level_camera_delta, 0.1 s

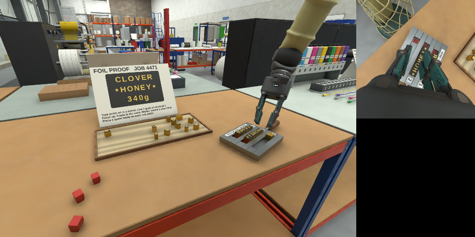R 299 257 526, -34 84 -42, -78 -1 62, 29. Base. Camera 1210, 0 43 90, 100 0 0

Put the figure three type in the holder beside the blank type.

R485496503500486500500 B500500500
